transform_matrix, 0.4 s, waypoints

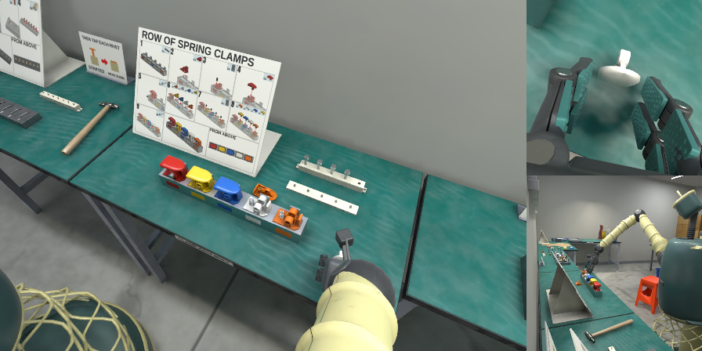R 668 -531 31, 45 22 -87, 44 -90 0, 52. Base. Camera 377 -571 637, 48 42 -77, 67 -74 1
matrix: 0.781 0.437 0.445 0.668 0.380 -0.899 0.217 -0.531 0.495 0.000 -0.869 0.031; gripper: 0.052
base: 0.000 0.000 0.000

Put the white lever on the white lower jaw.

matrix: 0.775 0.445 0.449 0.667 0.390 -0.895 0.215 -0.529 0.498 0.008 -0.867 0.031; gripper: 0.027
